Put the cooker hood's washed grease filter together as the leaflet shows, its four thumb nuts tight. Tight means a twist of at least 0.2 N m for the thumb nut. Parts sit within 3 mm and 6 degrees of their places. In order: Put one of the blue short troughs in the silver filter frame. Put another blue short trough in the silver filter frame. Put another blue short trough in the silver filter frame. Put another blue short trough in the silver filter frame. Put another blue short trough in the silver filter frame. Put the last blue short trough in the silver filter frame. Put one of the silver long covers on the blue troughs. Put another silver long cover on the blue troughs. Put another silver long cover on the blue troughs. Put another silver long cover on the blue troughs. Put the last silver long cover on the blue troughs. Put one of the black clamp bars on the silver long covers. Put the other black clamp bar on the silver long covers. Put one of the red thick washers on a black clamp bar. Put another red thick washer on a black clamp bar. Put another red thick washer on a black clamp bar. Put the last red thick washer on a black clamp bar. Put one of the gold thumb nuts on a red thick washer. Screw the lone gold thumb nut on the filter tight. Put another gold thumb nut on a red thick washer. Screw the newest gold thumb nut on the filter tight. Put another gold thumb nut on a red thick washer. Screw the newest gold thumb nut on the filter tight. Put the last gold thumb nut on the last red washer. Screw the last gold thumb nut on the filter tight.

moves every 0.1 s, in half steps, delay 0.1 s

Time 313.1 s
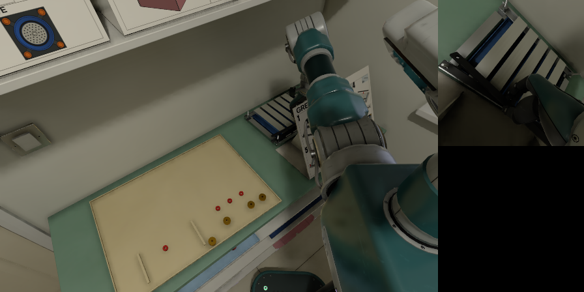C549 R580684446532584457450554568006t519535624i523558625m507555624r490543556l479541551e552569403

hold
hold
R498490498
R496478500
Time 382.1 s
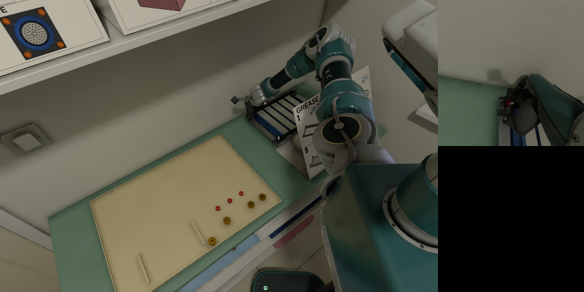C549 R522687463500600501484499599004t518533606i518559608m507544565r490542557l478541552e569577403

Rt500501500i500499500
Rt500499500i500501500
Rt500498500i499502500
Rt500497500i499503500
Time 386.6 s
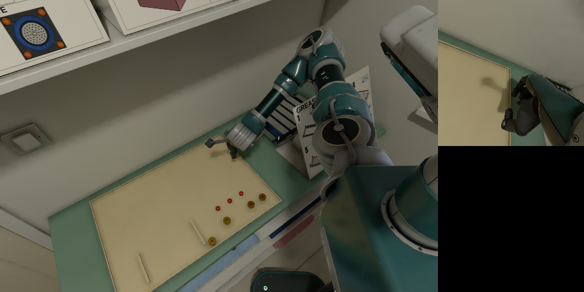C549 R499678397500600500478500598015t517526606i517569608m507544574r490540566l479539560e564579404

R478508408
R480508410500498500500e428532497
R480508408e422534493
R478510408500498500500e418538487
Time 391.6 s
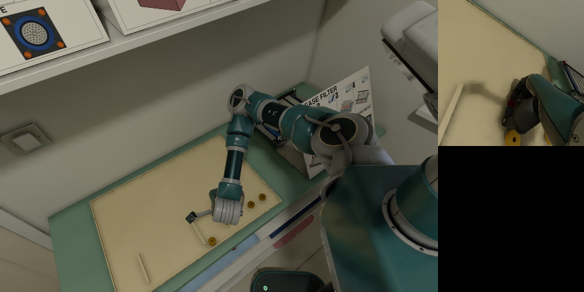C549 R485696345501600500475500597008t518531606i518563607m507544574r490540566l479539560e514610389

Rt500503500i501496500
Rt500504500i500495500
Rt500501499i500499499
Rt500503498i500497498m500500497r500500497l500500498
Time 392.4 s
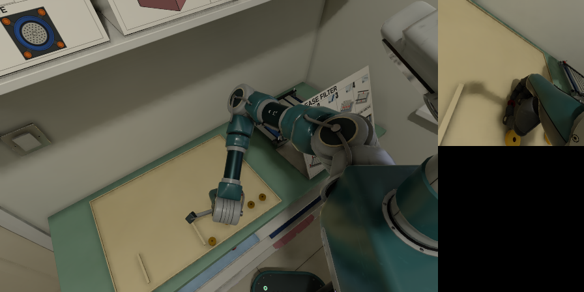C549 R485696345501600500475500597004t518532606i518560607m507544571r490540563l479539557e514610389

R502500498m500500497r500500497l500500498
hold
R502498498m500500497r500501498l500500498
R502496498
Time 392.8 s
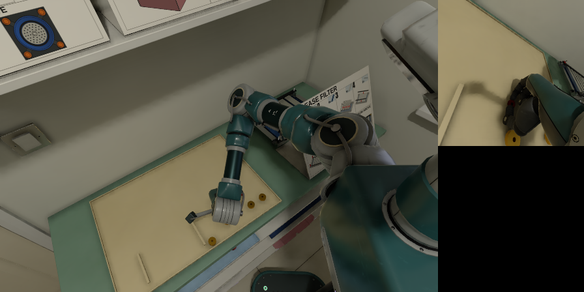C549 R485696345501600500475500597004t518532607i518560608m507544567r490540560l479539555e514610389

R502492498
R502490500i501496498m500501499r499501498l500501499
R500486500
R500484498
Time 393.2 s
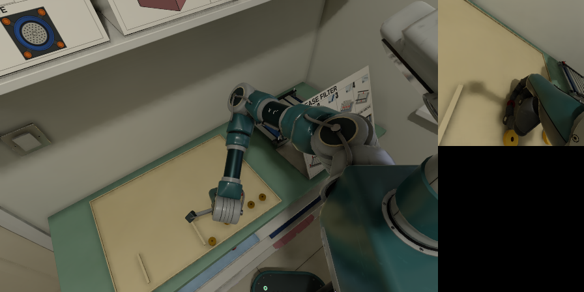C549 R486694345501600500475500597005t518532607i518560608m507544565r490541558l479540553e514609389

R502482498
R502486498
R502492498
hold
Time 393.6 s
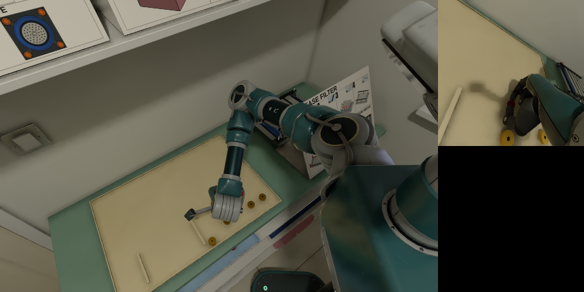C549 R485691345501600500475500597005t517532607i518559608m507545565r490542557l478541553e515608390

hold
R502484504
R504468510
R508456520500506502500
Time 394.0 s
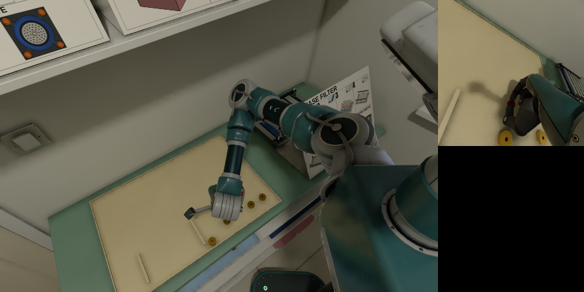C549 R485689346501600500475500597005t517532607i518559608m507545565r490542557l478541553e515607390

R513458532500514500500
R517470546500522500500
R521484554500530500500
R523490556500534500500
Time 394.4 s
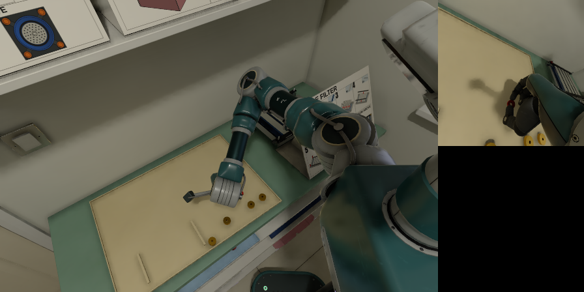C549 R488682354500600500487501599005t517532607i518559608m507545565r490542557l478541553e522601395

R523490554502534500500
R523490554502534500500
R525492556502534500500
R527492560500532500500
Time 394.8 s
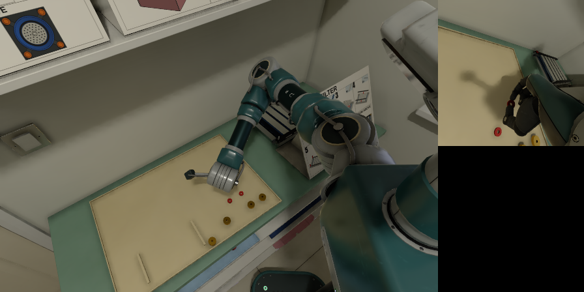C549 R493680366500600500513500599005t517532607i518559608m507545565r490542557l478541553e531596400

R527492560500532500500
R525490558500534500500
R521490558502534500500
R521490556502532500500
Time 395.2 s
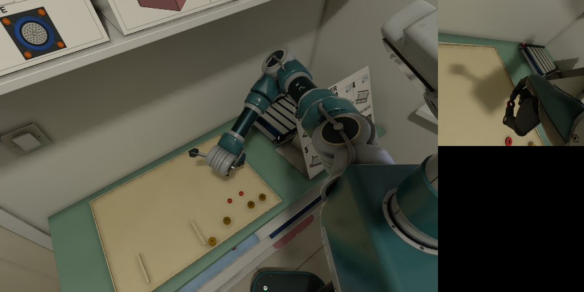C549 R498679379500600500536500593005t517532607i518559608m507545565r490542557l478541553e540591403

R521490554502532500500
R523492554500534500500
R525492556500534500500
R527492556500534500500
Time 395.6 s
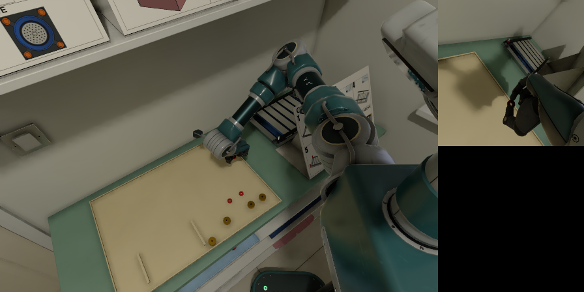C549 R503677392500600500558500581005t517532607i518559608m507545565r490542557l478541553e547587404

R527490556502534500500
R529492552502532502500
R533494545500532502500
R541496537500534500500
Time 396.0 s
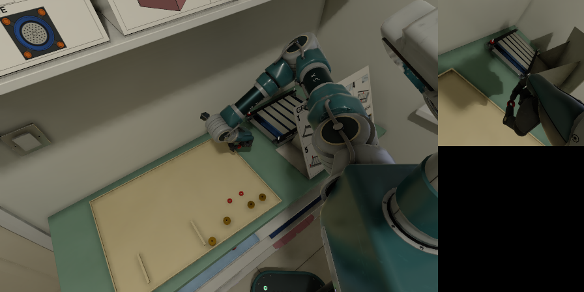C549 R508676403500600501576500565005t517532607i518559608m507545565r490542557l478541553e554583404

R547496531500534500500
R551498529500532500500
R553498529500532500500
R550500527502534498500e528492500
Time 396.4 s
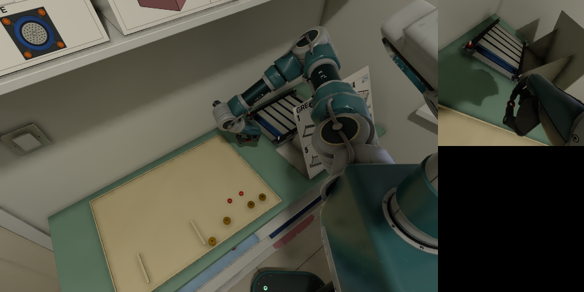C549 R518675411500600500590500544005t517532607i518559608m507545565r490542557l478541553e560579404

R548500527500534498500
R548500527500534500500
R550500527500532500500
R558500523500528500500
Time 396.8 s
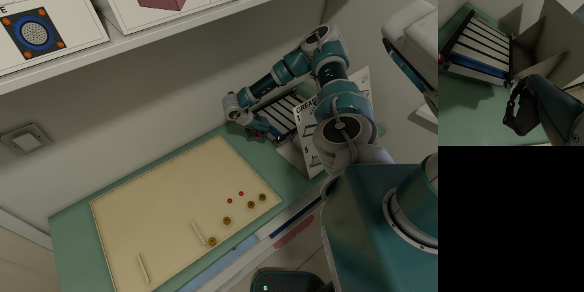C549 R529676417500600500598500520005t517532607i518559608m507545565r490542557l478541553e566577403

R566504519500524500500
R576508515500520500500
R578510509500516500500e534484491
R562508505500510500500e528490492
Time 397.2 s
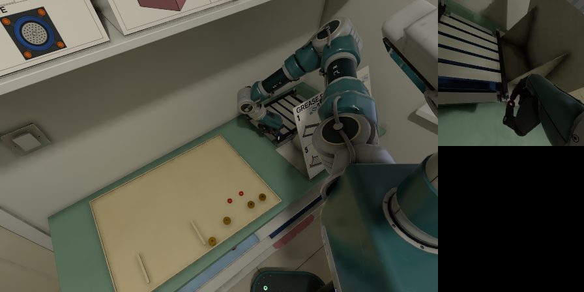C549 R543677421501600500600499503005t517532607i518559608m507545565r490542557l478541553e572573402

R540506503500506500500
R520502502
hold
hold
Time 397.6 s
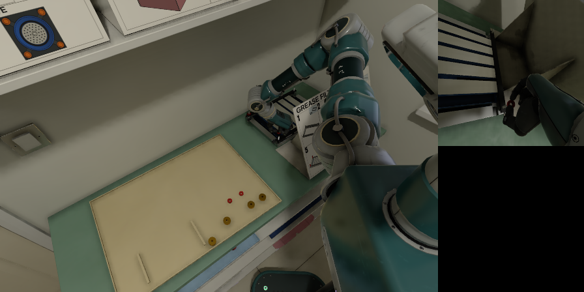C549 R551678422500600500600500499005t517532607i518559608m507545565r490542557l478541553e577571400

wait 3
R498500496
hold
hold
Rt501504498i500497499r500501500
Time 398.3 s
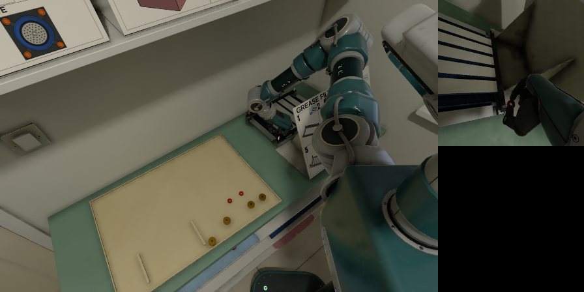C549 R550678422500600500600500499005t517532607i518559608m507545565r490542557l478541553e577571400

hold
R500500498
R502504498
R504510496
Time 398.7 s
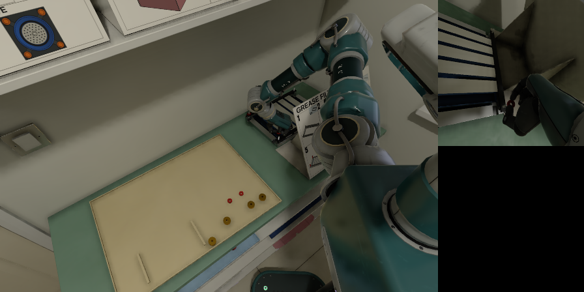C549 R550678422500600500600500499005t518532607i518560608m507545565r490542558l479541553e577571400

R506516496
R504516496
R502512496
R500510496
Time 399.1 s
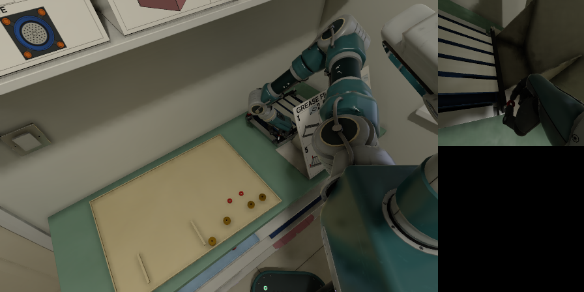C549 R551681421500600500600500499005t518532607i518560608m507545565r490542558l479541553e575572401

R500506498
R500504498
hold
hold
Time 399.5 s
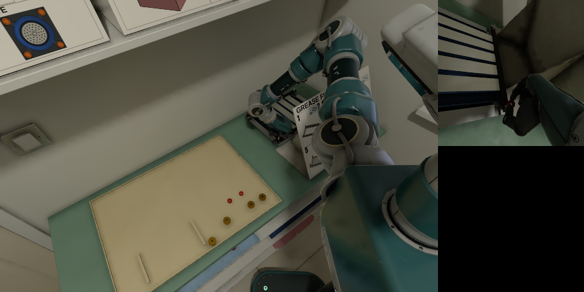C549 R551683421501600500600499499005t518532607i518560608m507545565r490542558l479541553e574572401

hold
R500500498
R500502498
R500504498
R500504498
R500506498
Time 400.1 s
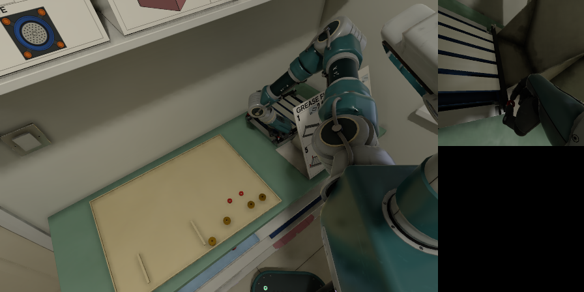C549 R551684421500600500600500499005t518532607i518560608m507545565r490542558l479541553e573573401

R500506498
hold
hold
R502500498
